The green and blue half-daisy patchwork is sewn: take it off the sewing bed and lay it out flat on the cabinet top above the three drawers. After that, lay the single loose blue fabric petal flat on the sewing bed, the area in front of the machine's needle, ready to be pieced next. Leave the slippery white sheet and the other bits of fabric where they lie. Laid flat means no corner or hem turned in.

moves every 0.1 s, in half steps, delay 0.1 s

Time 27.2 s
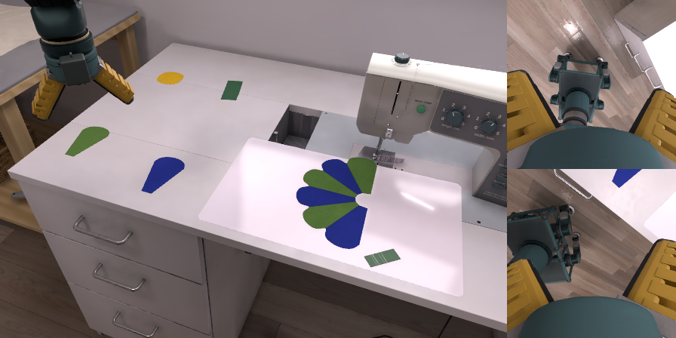C540 R439588388500600500591500541087e448479329 L330569403500600500591500541087e320490325

hold
R503500501
R506502498500498500500
R515506497500496500500
R525510498500492500497
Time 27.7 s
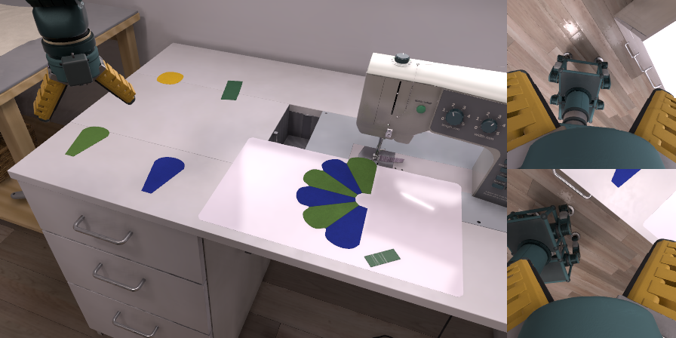C540 R441588388500600500591500542087e448479329 L330569403500600500591500541087e320490325

R535510499500490500500
R543512496500488500497
R550512496500486500500
R556514494500484500497
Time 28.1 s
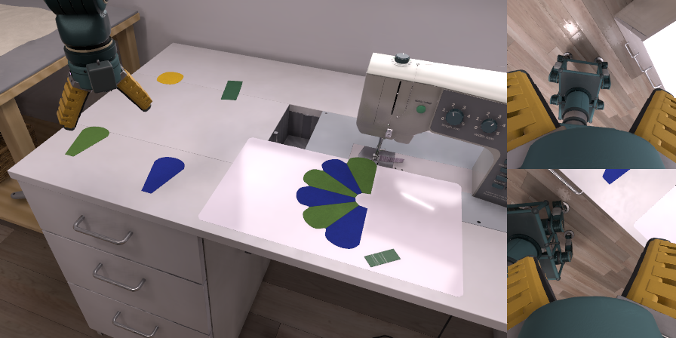C540 R448590387500600500587500549081e449479330 L330569403500600500591500541087e320490325

R563518494500484500500
R573520495500482500496
R574522497500480500500
R576522496502478499496
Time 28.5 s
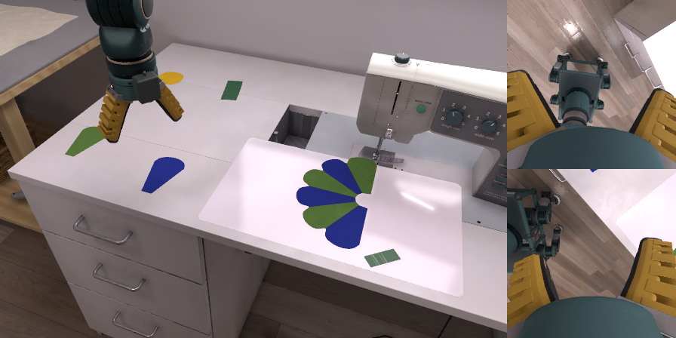C540 R465595386499600500579501562076e451481334 L330569403500600500591500541087e320490325

R578524492501476497500
R584526490501476497496
R590528491500476500500
R593528489500474500495
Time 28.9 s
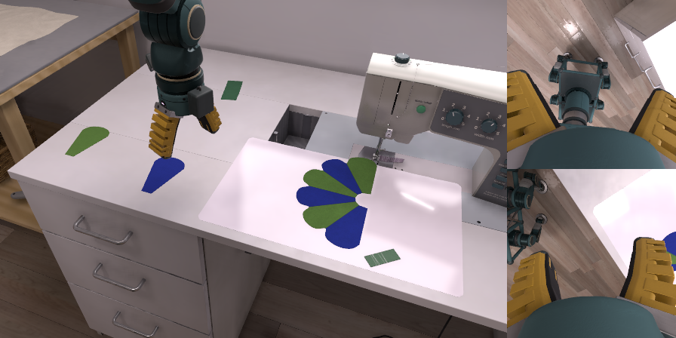C540 R481600384500600500568500573070e454484338 L330569403500600500591500541087e320490325

R589526490500474500500
R590522491502474499496
R590522491501476497500
R587524491499476498495
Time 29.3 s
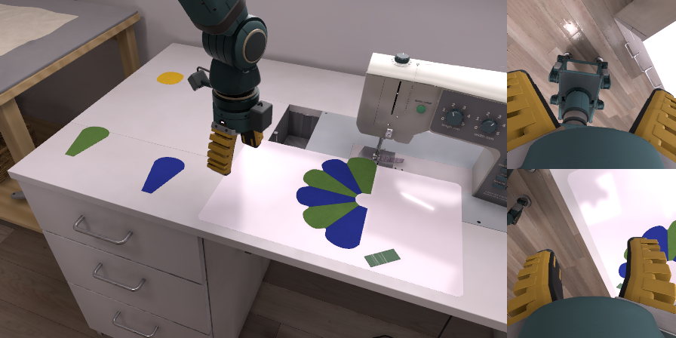C540 R503606382500600500551500586063e464492344 L330569403500600500591500541087e320490325

R587526491500476500500
R583524491502476499496
R579522493502478499500
R576522496500478500497
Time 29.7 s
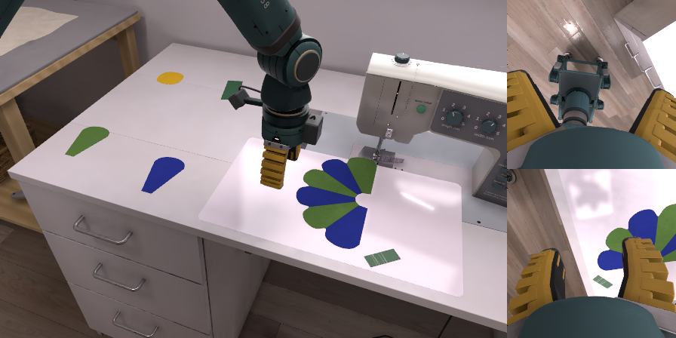C540 R521611380500600500535500594057e473501347 L330569403500600500591500541087e320490325

R572522496499480498500
R564522496502482499496
R556516494502484499500
R549514494502486499500
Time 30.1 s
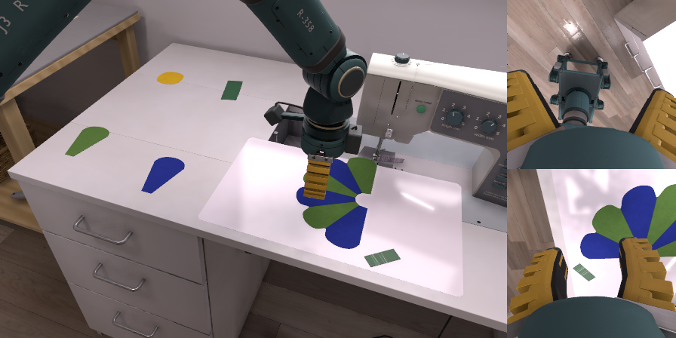C540 R536616379500600500521500598052e481510348 L330569403500600500591500541087e320490325

R540512495500488500500
R536510496499490498500
R526506500
R517504501500496500500
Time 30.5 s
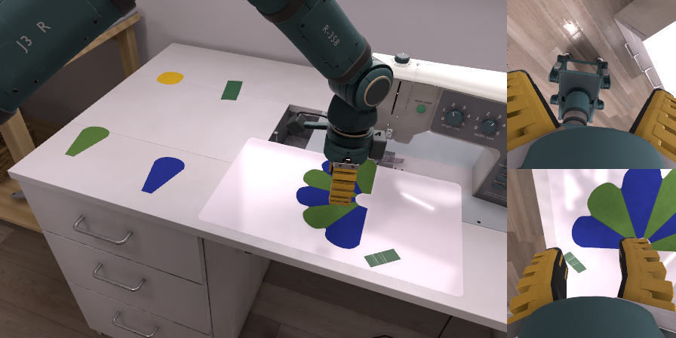C540 R543618378500600500514500599052e486515348 L330569403500600500591500541087e320490325

R510500501
hold
R500500500
hold
hold
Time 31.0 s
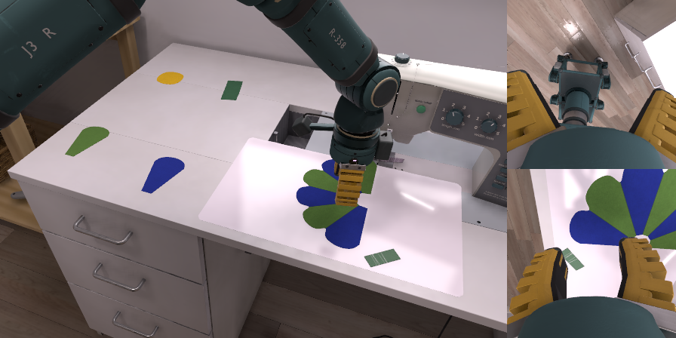C540 R544618378500600500513500599052e486516348 L330569403500600500591500541087e320490325

R500506500
R503512501
R503524501
R502538503
R502548503
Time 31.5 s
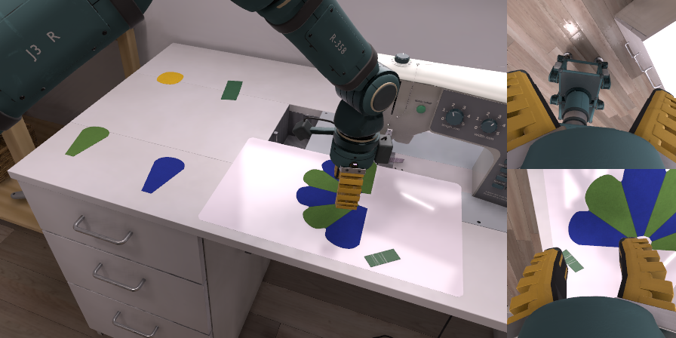C540 R545621378500600500513500599052e487518348 L330569403500600500591500541087e320490325

R505552504
R505550504
R505546504
R501538502
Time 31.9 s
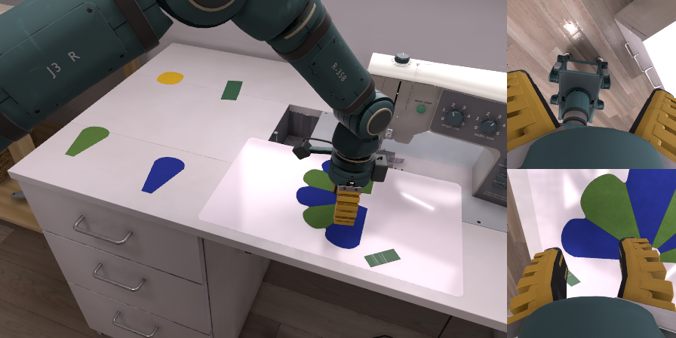C540 R546632379500600500513500599052e491526350 L330569403500600500591500541087e320490325

R500530500
R502516499
hold
hold
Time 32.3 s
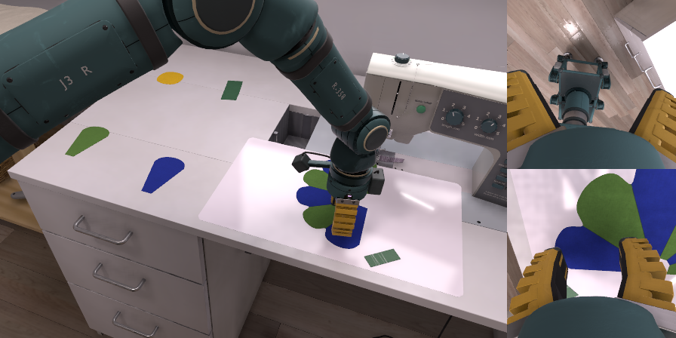C540 R546638379500600500513500599052e492530351 L330569403500600500591500541087e320490325

hold
R500502500
R500504500
R500510500
R501514502
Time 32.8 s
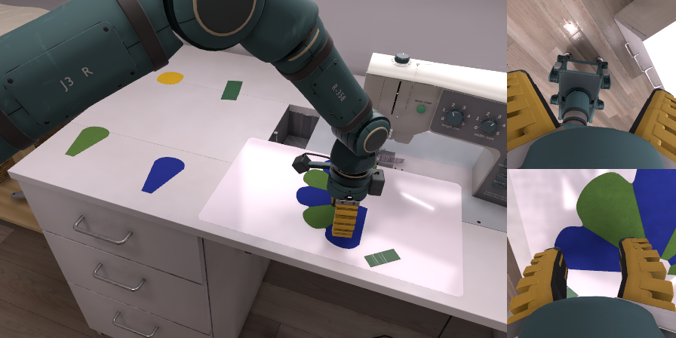C540 R546639379500600500513500599052e492531351 L330569403500600500591500541087e320490325

R503516501
R503516501
R503514501
R503512501
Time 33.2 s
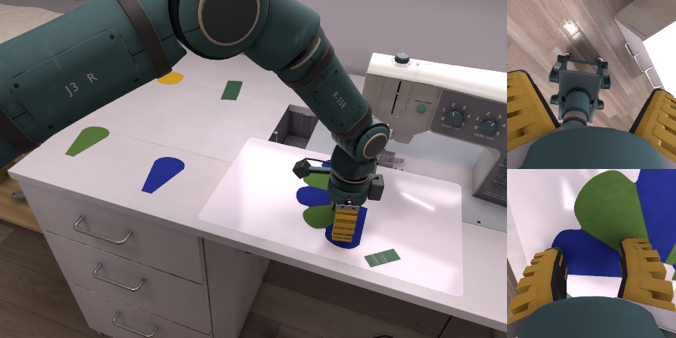C540 R547642379500600500513500599052e494534352 L330569403500600500591500541087e320490325

R503510501
R503508501
hold
R500502500500500500496
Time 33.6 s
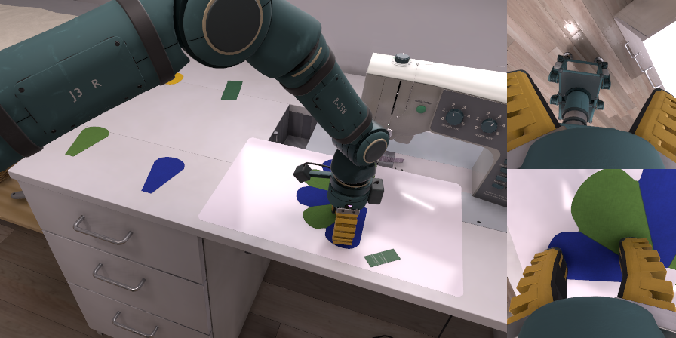C540 R547644379500600500513500599052e494535352 L330569403500600500591500541087e320490325

hold
hold
hold
R500502500500500500490
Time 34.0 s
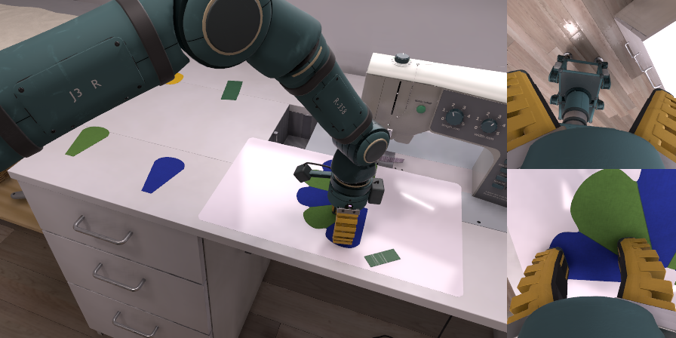C540 R547644379500600500513500599050e494535352 L330569403500600500591500541087e320490325

R500502500500500500490
R500502500500500500508
hold
hold
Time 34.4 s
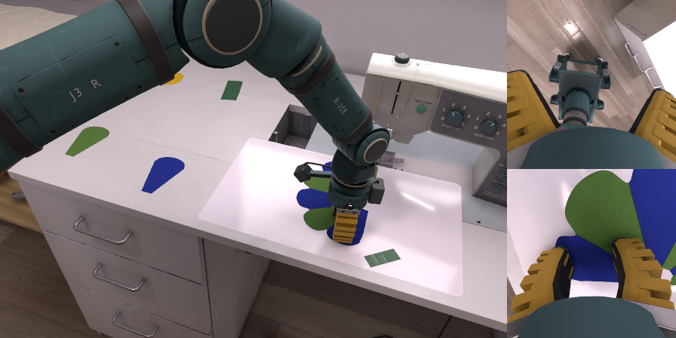C540 R547644379500600500513500599045e494535352 L330569403500600500591500541087e320490325

R500502500
hold
R500502500500500500490
R500500500
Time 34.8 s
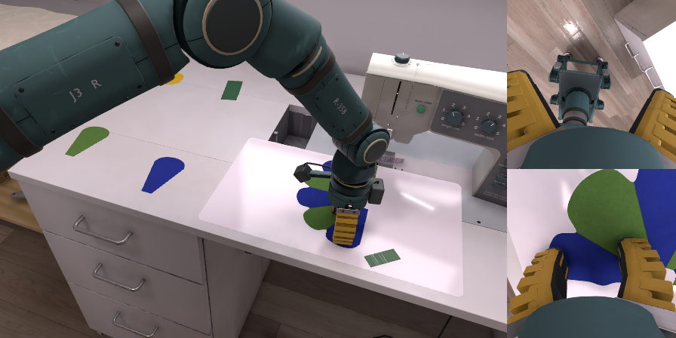C540 R547644379500600500513500599051e494535352 L330569403500600500591500541087e320490325

hold
hold
hold
hold
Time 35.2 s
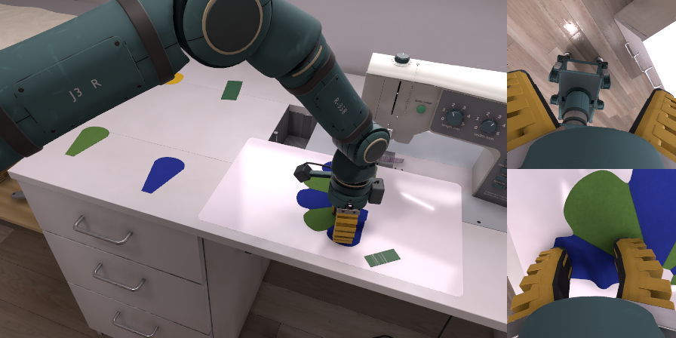C540 R547644379500600500513500599043e494535352 L330569403500600500591500541087e320490325

R500502500500500500490
R500502500500500500490
R500502500500500500490
R500502500500500500490
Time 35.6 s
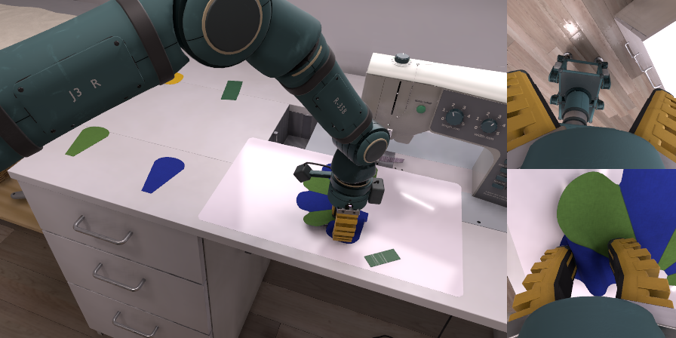C540 R547644379500600500513500599035e494535352 L330569403500600500591500541087e320490325

hold
hold
R502500499500500500490
R501500497500500500490
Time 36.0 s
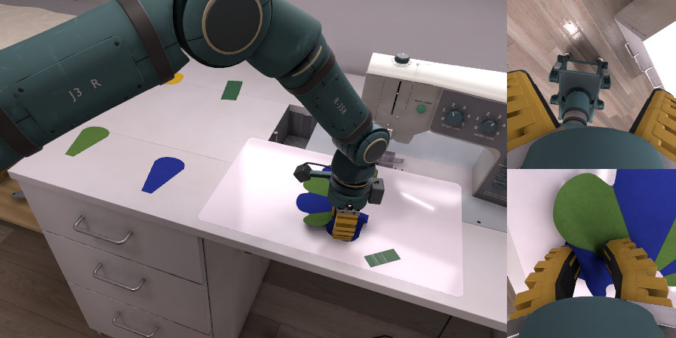C540 R547644379500600500513500599022e494535352 L330569403500600500591500541087e320490325

hold
hold
R501500502500500500492
R501500502500500500495
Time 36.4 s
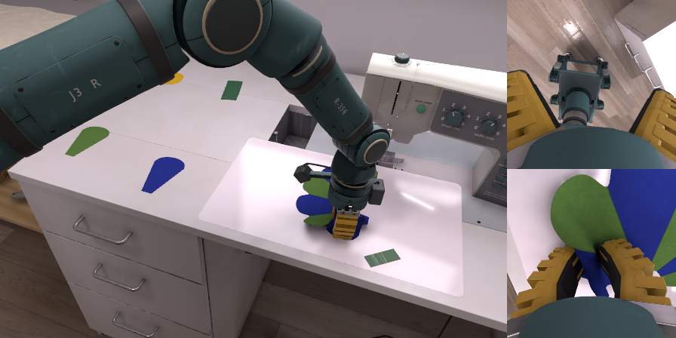C540 R547644379500600500513500599019e494535351 L330569403500600500591500541087e320490325

R500500500500500500492
hold
R500500500500500500504
R500500500500500500508
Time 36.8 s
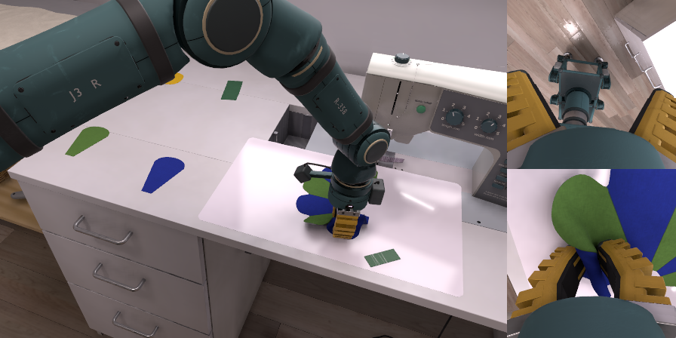C540 R547644379500600500513500599013e494535351 L330569403500600500591500541087e320490325

R500500500500500500493
R500500500500500500493
hold
hold
hold
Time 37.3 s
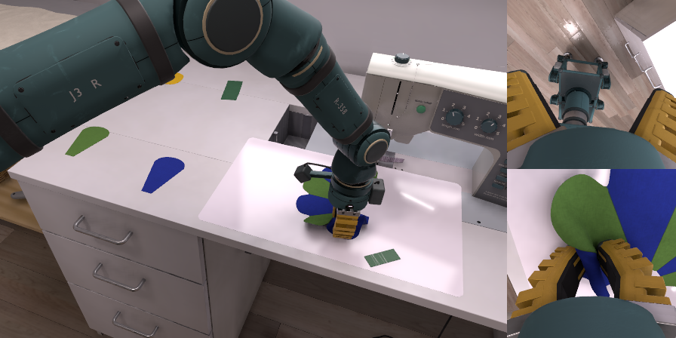C540 R547644379500600500513500599015e494535351 L330569403500600500591500541087e320490325

R500500500500500500497
hold
hold
hold
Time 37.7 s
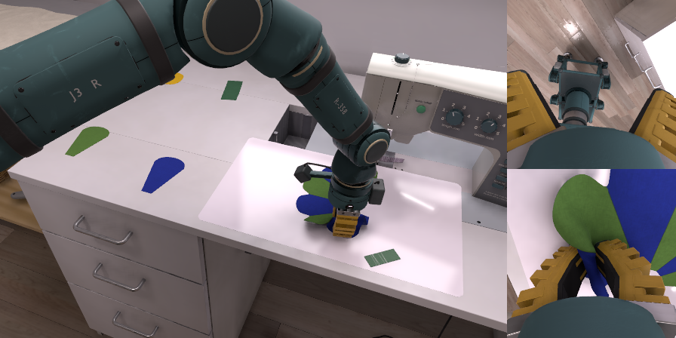C540 R547644379500600500513500599005e494535351 L330569403500600500591500541087e320490325

hold
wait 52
R500496500
R501492502
R499486503
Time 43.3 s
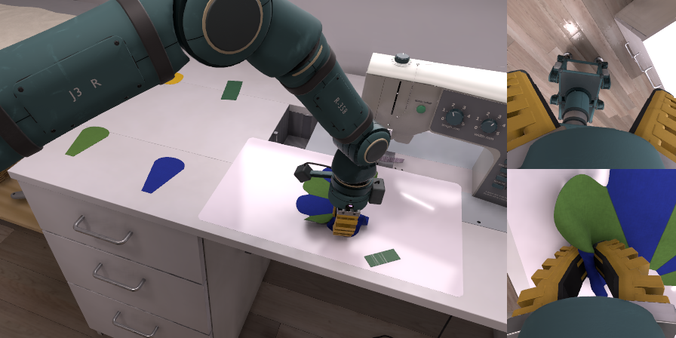C540 R547643379500600500513500599005e494535351 L330569403500600500591500541087e320490325

R501480504
R499472506
R498466508
R498460508
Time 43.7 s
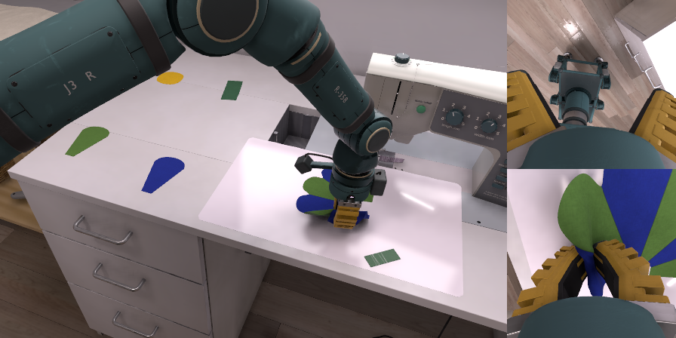C540 R547637380500600500513500599005e492531351 L330569403500600500591500541087e320490325

R500460507
R500454507
R498450508500502500500
R498444511
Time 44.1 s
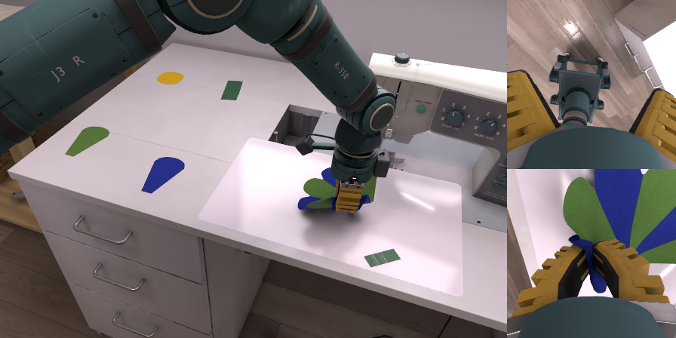C540 R547629382500600500514500599005e491526351 L330569403500600500591500541087e320490325

R496444512500502500500
R494442513500504500500
R494440513500504500494
R496442512500504500500
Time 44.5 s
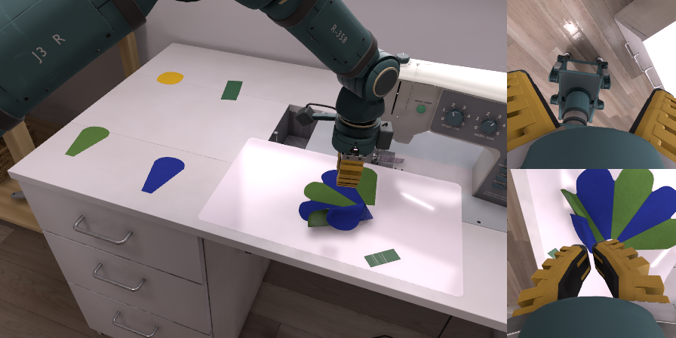C540 R546614385501600500516500599005e486517350 L330569403500600500591500541087e320490325

R499444513500504500500
R496442512500504500500
R494454509498504501500
R496476505
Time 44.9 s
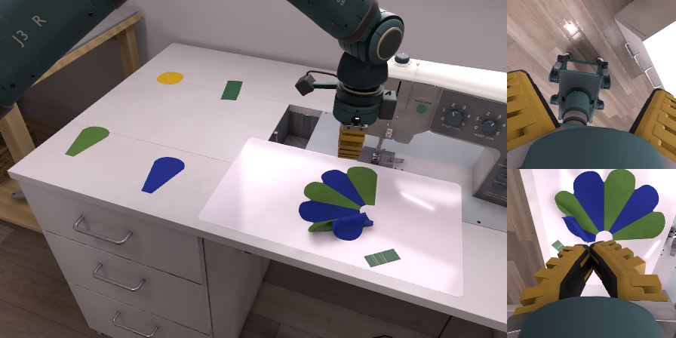C540 R545602387501600500519500598000e482511349 L330569403500600500591500541087e320490325

hold
hold
R500500500
hold
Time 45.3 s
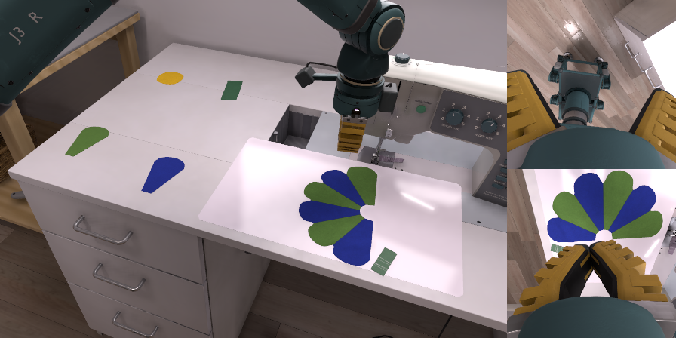C540 R545602387500600500520500598000e482511349 L330569403500600500591500541087e320490325

hold
hold
hold
hold
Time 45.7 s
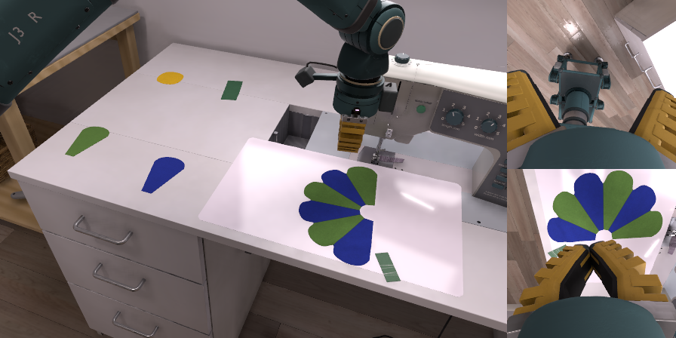C540 R545602387500600500520500598000e482511349 L330569403500600500591500541087e320490325

hold
hold
hold
hold
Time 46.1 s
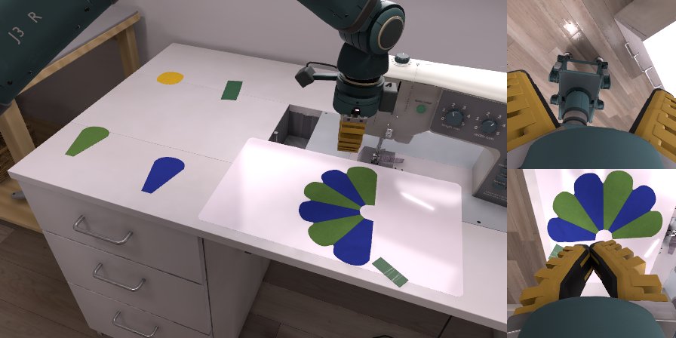C540 R545602387500600500520500598000e482511349 L330569403500600500591500541087e320490325

hold
hold
hold
hold
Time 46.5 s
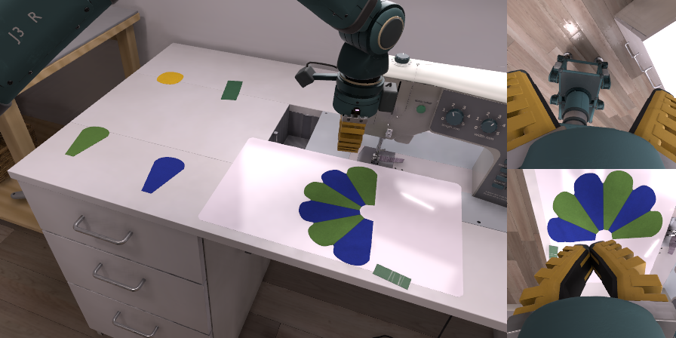C540 R545602387500600500520500598000e482511349 L330569403500600500591500541087e320490325

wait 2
R500500500500500500540
R501504494500500500540
R503512491500498500540
R503524483500498500540
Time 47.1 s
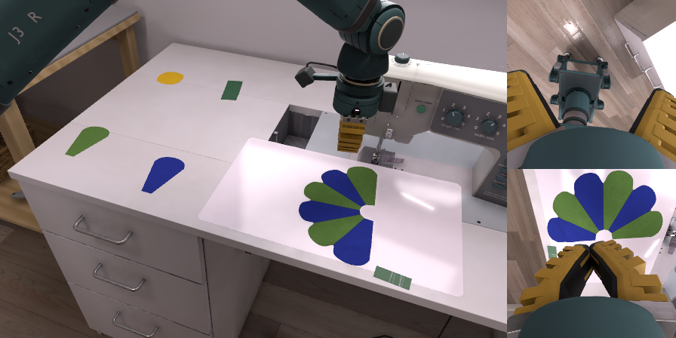C540 R545602387500600500519500598011e483512349 L330569403500600500591500541087e320490325

R503534479500496500540
R508544476500496500533
R508550476500496500500
R505558475500494500500
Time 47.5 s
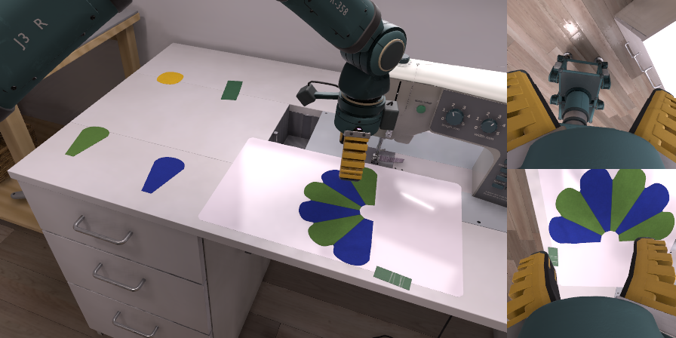C540 R546609383500600500517500599075e485514348 L330569403500600500591500541087e320490325

R505558478500494500500
R504562481500494500500
R502566482500494500500
R503566486502494499500
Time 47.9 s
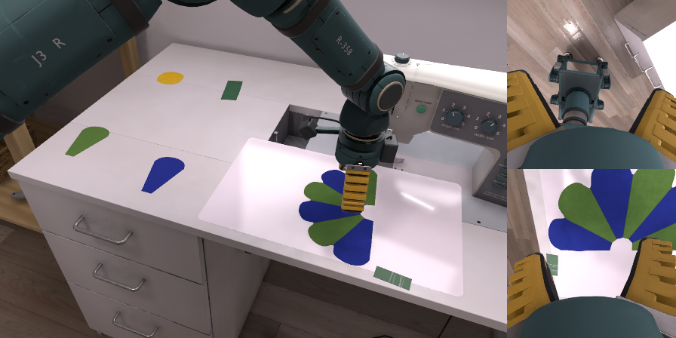C540 R547624377500600500512500599075e490522348 L330569403500600500591500541087e320490325

R503564491502494499500
R501554494500496500500
R499544498500496500500
R498532501
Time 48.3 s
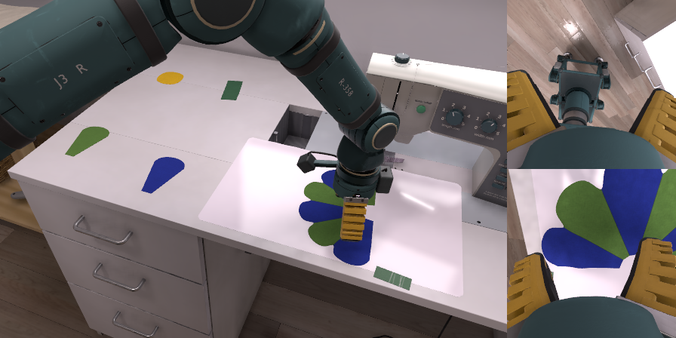C540 R548637376500600500508500600075e494530348 L330569403500600500591500541087e320490325

R498522501500498500500
R500510500
hold
R500500500
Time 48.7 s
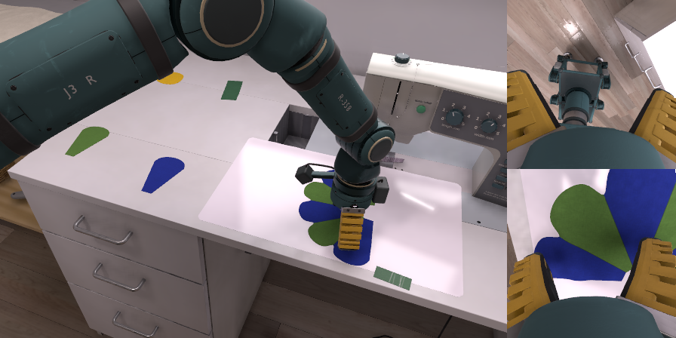C540 R547641376500600500507500600075e494532349 L330569403500600500591500541087e320490325

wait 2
R500502500
R500504500
R501508502
R502512503
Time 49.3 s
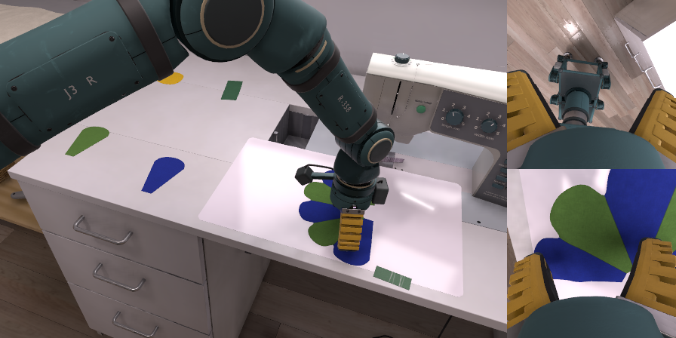C540 R547641376500600500507500600075e494532349 L330569403500600500591500541087e320490325

R502514503
R501514502
R499512503
R499512503
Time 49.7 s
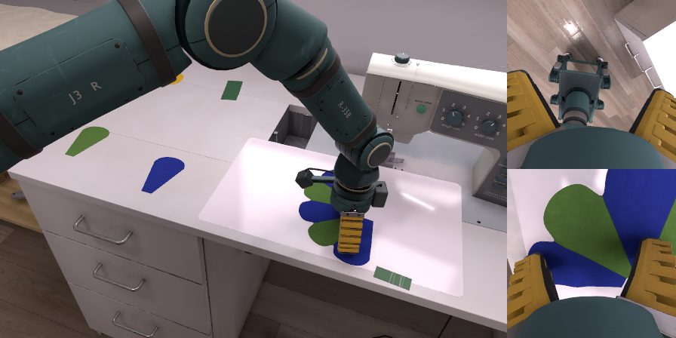C540 R548644376500600500507500600075e495535349 L330569403500600500591500541087e320490325

R501508502
R501506502
R500506500500500500490
hold
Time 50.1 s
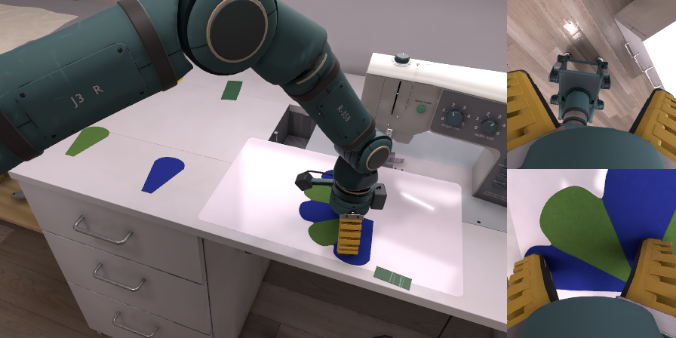C540 R548645377500600500507500600076e495536350 L330569403500600500591500541087e320490325

hold
hold
hold
R498510501
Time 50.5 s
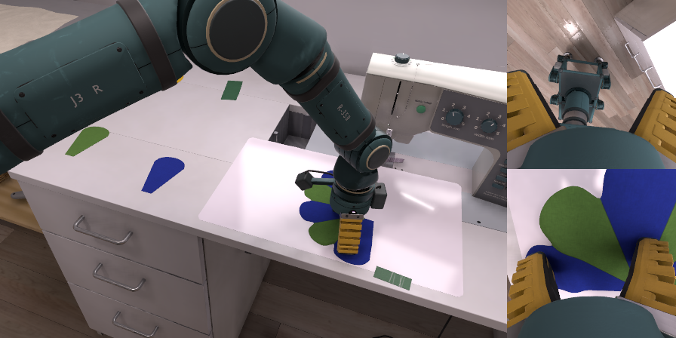C540 R548645377500600500507500600069e495536350 L330569403500600500591500541087e320490325

R498510501500500500490
R497508499500500500490
R496510498501500502490
R497508499501500502490
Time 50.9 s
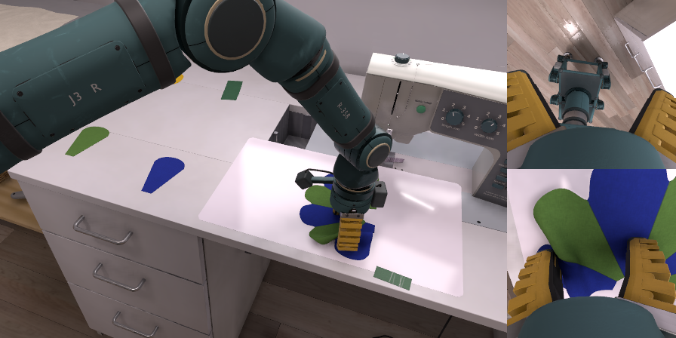C540 R548644377501600500507500600062e495535350 L330569403500600500591500541087e320490325

R497508499500500500490
R498508501500500500490
R500508500501500502490
R500508500501500502490
